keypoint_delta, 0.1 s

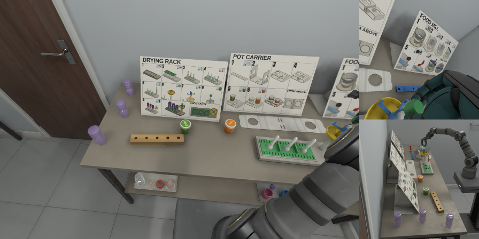R 635 450 380, 0 100 0, 80 0 60, 19, tips 13 22 104, 18 54 106, 3 53 105. Base. Head 5 50. Camera 679, 0 77 64, 100 0 0

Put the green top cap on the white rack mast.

R500510499512501508488501490t501513497i499491497m501497499 B500500500 E500500
